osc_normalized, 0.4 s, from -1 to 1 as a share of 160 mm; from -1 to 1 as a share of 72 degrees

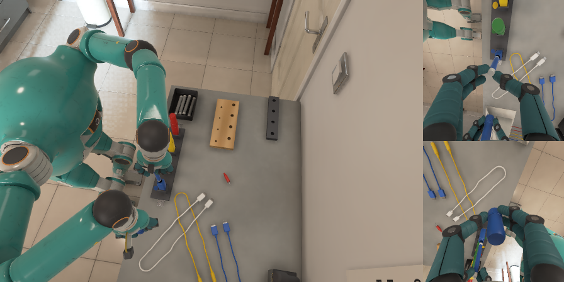R 439 -337 192, 0 0 -100, -94 -34 0, 16, tips 0 -16 145, 12 15 145, -12 18 146. L 442 -172 206, -16 1 -99, 99 1 -16, 7, tips 0 7 142, 12 -14 145, -12 -21 146. Base. Camera 639 -433 948, -6 46 -89, 99 15 2

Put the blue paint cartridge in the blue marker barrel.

[0.000, 0.000, 0.000, 0.000, 0.000, 0.000, 0.99, 0.000, 0.000, 0.000, 0.000, 0.000, 0.000, 0.000, 0.000, 0.000, 0.005, 0.004, -0.064, 0.000, 0.000, 0.000, 1.00, 0.000, 0.000, 0.000, 0.000, 0.000, 0.000, 0.000, 0.000, 0.000, 0.000, 0.000, 0.000]
